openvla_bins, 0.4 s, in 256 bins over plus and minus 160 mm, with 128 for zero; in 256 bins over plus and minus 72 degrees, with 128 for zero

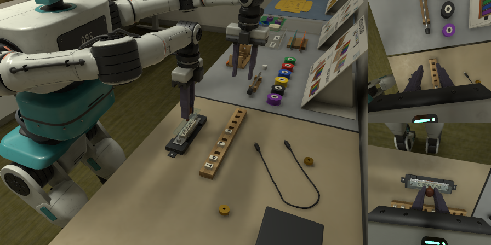R 12 -34 960, 0 82 57, 41 -52 75, 26. L 204 -170 1039, 0 82 58, 91 24 -34, 44. Base. Camera 613, 0 -82 -57

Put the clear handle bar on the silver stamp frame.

129 131 129 128 127 127 41 128 128 128 128 128 128 88 128 128 128
